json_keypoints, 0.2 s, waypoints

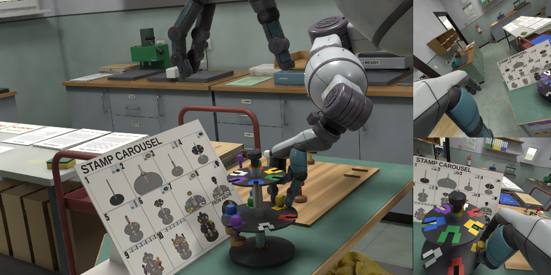R 575 179 118, 17 30 -94, 86 -50 0, 9, tips 22 38 153, 23 79 155, 9 56 79. L 511 606 489, 0 0 -100, -100 0 0, 119, tips 21 14 152, 30 -130 154, 6 -130 154. Base. Camera 241 1377 590, 38 -89 -25, -93 -36 -10
{"right": {"points": [554.4, 143.7, 230.7, 562.4, 186.6, 117.9, 587.4, 172.1, 117.9], "thumb": [22.4, 38.0, 152.8], "index": [23.5, 78.7, 154.9], "middle": [9.0, 55.8, 78.5]}, "left": {"points": [511.5, 606.4, 608.5, 441.6, 606.3, 488.7, 580.6, 606.3, 488.3], "thumb": [21.4, 13.5, 151.9], "index": [29.9, -129.6, 153.6], "middle": [5.8, -130.1, 154.5]}, "base": [0.0, 0.0, 0.000]}

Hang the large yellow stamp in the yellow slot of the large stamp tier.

{"right": {"points": [570.2, 139.6, 230.4, 576.7, 182.0, 117.9, 595.3, 174.7, 117.9], "thumb": [23.3, 44.4, 151.1], "index": [24.2, 71.3, 152.7]}, "left": {"points": [510.6, 604.3, 609.3, 441.2, 604.3, 489.2, 580.2, 604.3, 489.3]}, "base": [-0.2, -0.3, -0.001]}
